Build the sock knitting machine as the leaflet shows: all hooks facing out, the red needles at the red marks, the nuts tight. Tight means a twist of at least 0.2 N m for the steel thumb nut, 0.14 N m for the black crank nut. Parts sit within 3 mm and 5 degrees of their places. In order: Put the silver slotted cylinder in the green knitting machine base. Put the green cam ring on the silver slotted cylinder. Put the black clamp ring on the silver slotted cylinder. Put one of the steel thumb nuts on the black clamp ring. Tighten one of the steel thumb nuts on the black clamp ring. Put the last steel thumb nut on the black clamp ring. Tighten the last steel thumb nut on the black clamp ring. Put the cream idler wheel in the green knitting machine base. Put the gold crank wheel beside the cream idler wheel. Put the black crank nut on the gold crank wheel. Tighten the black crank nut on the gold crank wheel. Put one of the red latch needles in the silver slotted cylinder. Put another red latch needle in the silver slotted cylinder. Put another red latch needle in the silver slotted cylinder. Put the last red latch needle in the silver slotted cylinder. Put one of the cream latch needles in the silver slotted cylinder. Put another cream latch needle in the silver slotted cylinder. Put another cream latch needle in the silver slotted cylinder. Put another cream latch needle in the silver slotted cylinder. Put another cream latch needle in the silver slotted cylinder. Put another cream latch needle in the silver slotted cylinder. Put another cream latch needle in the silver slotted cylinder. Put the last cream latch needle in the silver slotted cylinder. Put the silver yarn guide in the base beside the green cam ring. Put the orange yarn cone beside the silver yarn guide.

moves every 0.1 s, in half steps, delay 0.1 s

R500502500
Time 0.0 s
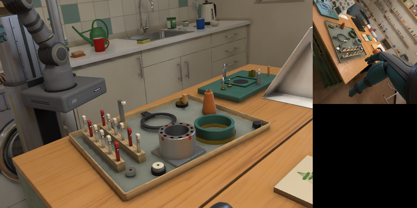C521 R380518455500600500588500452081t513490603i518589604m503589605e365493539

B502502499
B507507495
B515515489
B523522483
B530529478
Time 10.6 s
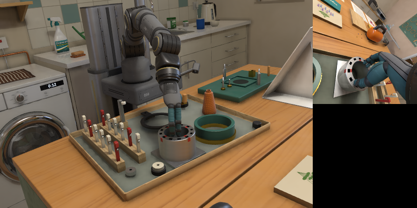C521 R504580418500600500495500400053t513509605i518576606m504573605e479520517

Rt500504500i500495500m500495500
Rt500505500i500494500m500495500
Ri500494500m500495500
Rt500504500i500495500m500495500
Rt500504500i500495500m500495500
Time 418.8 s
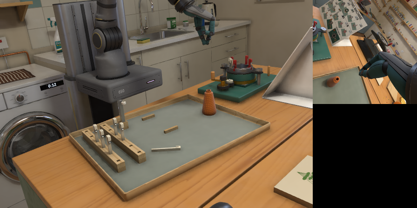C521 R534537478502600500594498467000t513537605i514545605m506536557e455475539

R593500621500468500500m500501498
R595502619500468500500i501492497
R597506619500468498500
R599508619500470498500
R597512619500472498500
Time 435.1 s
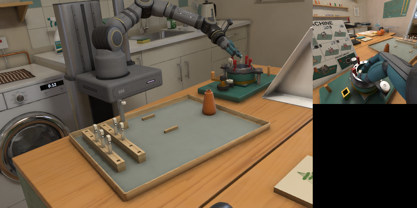C521 R579569553570567475466499406002t513528604i514549605m506537555e481512598

hold
hold
Rt500502499i500498499
Rt499500500i500501500
Rt500499500
Rt500498500i500502500
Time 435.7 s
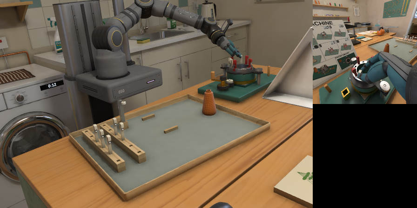C521 R579569553569567475466499406003t513528604i514550605m506537556e481512598

Rt500498500i500502500
Rt500497500i499503500
Rt500496500i499505500m500500502
Rm500501503
Ri500503500
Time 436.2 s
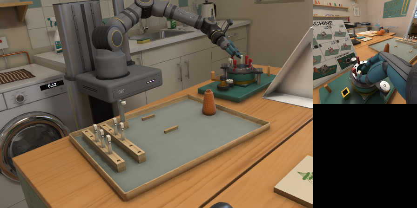C521 R579569553569567475466499406010t513524604i513554605m506537557e481512598

Rm500500502
Ri500501500m500500502
hold
Rm500500502
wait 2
R500478500m500499501
R500458498
R497448490498498502500
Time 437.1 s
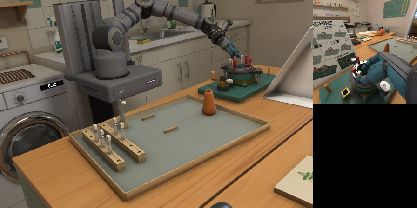C521 R579568553569567475466499406012t513522604i513557605m506538561e481512598

R495456476496496506500m500500501
R487468453495490516500
R480476431491484525500
R473482415490476533500
R471488408488472537500
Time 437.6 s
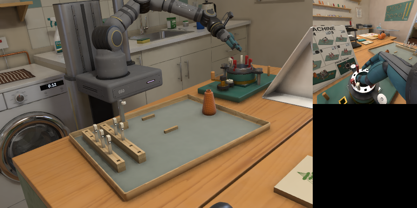C521 R578560547566571476471495405012t513522604i513557605m506537562e479505595

R469492406488470541500
R471494408490468541500
R471496411490466541500
R471496413492464541500
R471496417494464538500
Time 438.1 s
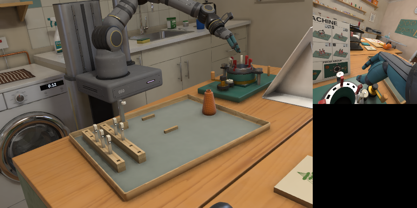C521 R571558530550585482493483402012t513522604i513557605m506537562e478495586

R471496417496464538500
R471498417498464538500
R469498418498462538500
R469500416502460538500
R465500412502460536500
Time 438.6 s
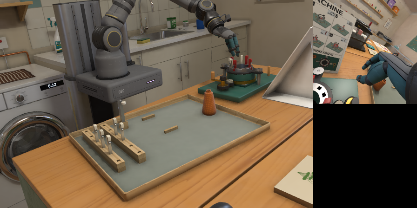C521 R565558514529595490522483404012t513522604i513557605m506537562e477486571

R463500408504460536500
R458498402506460534500t500499500
R450498391508464530500
R439498379507470524500
R427498372505480516500
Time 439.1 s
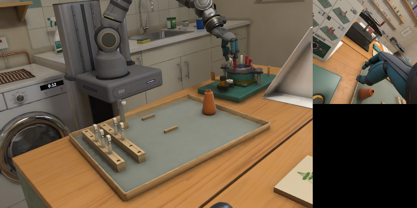C521 R556558497507600497549494413013t513522604i513557605m506537562e475482554

R416498369
R410498369500494504500
R405498371
R401500375
R397502380i500501500
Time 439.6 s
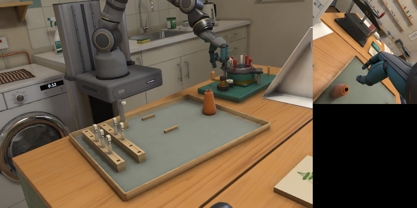C521 R541558472500600500557500418013t513521604i513557605m506537562e470480540

R393502384
R390504388
R384504392
R380504397
R376504399
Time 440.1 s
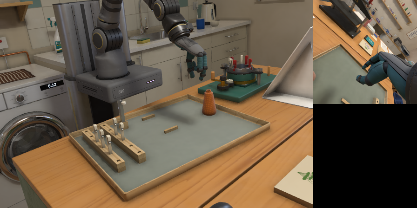C521 R520558450500600500557500418013t513521604i513558605m506537562e463480530

R372504403
R371510407
R371512413
R371518415
R373524419
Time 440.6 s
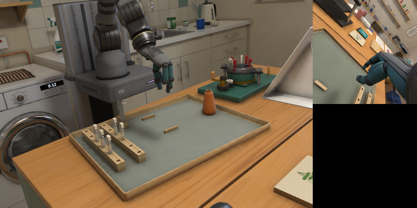C521 R495559432500600500557500418013t513521604i513558605m506537562e455482520

R373534421
R374542425
R382556433
R394564440
R423566456
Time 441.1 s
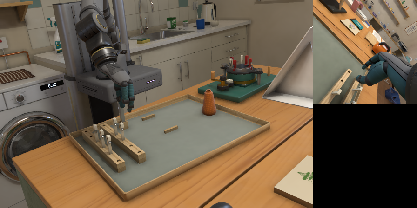C521 R470565417500600500557500418013t513521604i513558605m506537562e446489509

R452560473
R477544487
hold
hold
hold
